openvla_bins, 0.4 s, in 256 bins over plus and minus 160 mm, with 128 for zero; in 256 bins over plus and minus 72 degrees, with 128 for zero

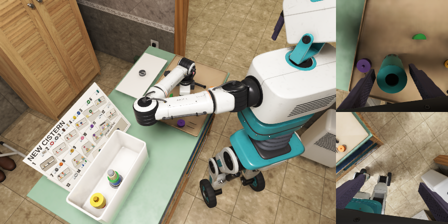R 560 -366 1046, 0 55 83, 96 -25 16, 128. L 80 -50 1165, 1 56 83, 5 -83 56, 80. Base. Camera 1849, 0 -55 -83

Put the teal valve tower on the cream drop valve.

128 128 128 128 128 128 255 128 134 137 128 128 128 79 128 128 128
